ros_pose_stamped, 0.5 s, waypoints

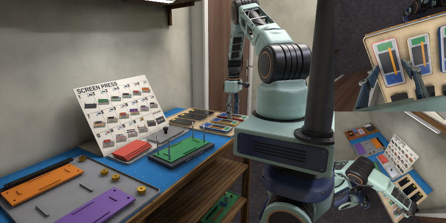R 377 -485 33, 0 0 -100, 1 100 0, 75. Base. Camera -136 732 430, 60 -75 -28, -79 -61 -5
pose: {position: {x: 0.3773, y: -0.4855, z: 0.0330}, orientation: {x: -0.006, y: -1.000, z: 0.000, w: 0.001}}
gripper: {position: 0.0754}
base: {forward: 0.0000, left: 0.0000, turn_left: 0.000}

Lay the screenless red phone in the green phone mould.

pose: {position: {x: 0.3769, y: -0.4738, z: 0.1316}, orientation: {x: -0.144, y: -0.990, z: -0.001, w: 0.000}}
gripper: {position: 0.0622}
